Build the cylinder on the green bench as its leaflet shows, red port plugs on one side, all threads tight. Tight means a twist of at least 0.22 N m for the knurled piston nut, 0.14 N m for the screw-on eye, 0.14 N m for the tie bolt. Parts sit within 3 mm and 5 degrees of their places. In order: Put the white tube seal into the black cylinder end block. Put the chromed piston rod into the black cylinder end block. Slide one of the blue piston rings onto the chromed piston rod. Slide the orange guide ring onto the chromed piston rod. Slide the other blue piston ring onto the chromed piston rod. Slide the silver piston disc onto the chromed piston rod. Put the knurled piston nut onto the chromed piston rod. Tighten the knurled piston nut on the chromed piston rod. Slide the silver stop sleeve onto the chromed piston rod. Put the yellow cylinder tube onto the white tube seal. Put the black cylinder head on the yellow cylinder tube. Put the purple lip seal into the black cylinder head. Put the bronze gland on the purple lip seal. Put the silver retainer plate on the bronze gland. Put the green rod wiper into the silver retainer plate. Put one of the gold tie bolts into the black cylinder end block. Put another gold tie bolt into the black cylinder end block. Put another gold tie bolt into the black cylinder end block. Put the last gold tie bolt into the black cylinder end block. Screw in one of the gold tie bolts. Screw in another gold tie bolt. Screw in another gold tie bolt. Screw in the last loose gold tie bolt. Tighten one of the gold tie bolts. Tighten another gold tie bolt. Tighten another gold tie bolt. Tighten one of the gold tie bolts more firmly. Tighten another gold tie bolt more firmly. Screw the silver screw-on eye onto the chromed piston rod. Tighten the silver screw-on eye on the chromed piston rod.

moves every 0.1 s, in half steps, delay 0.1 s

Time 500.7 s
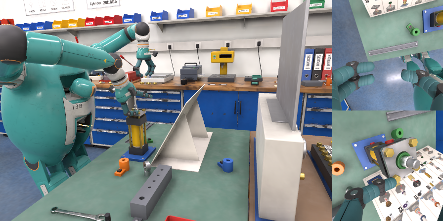C515 R465567474524589538550455574081t500506635i512604628m488604628e403497399 L468539556500600500444500417041t500530629i512472630m488472630e443482627

hold
R513494536
Rt500520484
hold
hold
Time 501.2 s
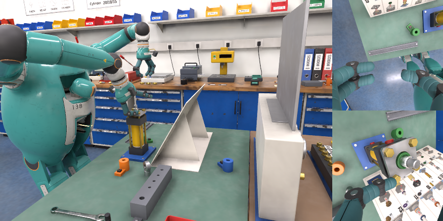C515 R465567474525589537550455574081t500506635i512604628m488604628e403497399 L468539556500600500444500417041t500530629i512472630m488472630e443482627

R513496536503514499500
R513496536503528497500
R515496537503534497500e516478520
R517496536503532497500e519478524
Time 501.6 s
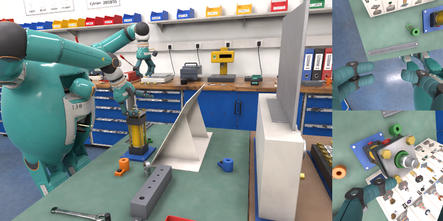C515 R464567475530589533560455566081t500506635i512604628m488604628e403495399 L468539556500600500444500417041t500530629i512472630m488472630e443482627

R521496532503518497500
hold
Rt500520483
hold
R522494529
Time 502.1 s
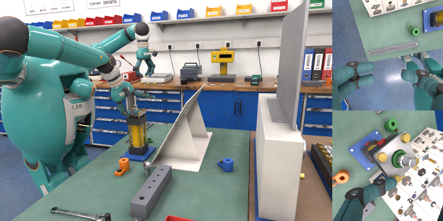C515 R464567475534589529569455557080t500507634i512604628m488604628e403492401 L468539556500600500444500417041t500530629i512472630m488472630e443482627

R518496523
R512496515
R506494506t500519484
R504490501t500516486
R501484496501496498500t500511489
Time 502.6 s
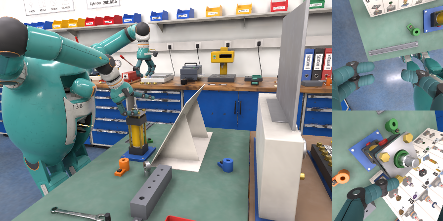C515 R463567474534589530568455558076t500511632i512604628m488604628e402493399 L468539557500600500444500417041t500530629i512472630m488472630e443482627

R495488490499492502500t500496502
R498494487500474500500t500486512
R505500487500456500500t500485514
R510502489500442500500t500489510
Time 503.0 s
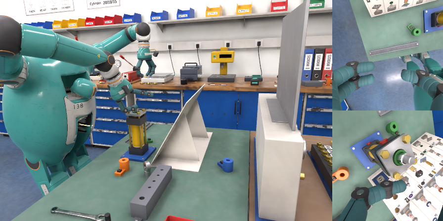C515 R463564473532589533561454564071t500516627i512604628m488604628e399493397 L469540557500600500444500417041t500530629i512472630m488472630e443482627

R515502493500434500500t500493505
R516502495500430500500
R518502498500430500500e536532519
R515504499500436500500e540526526
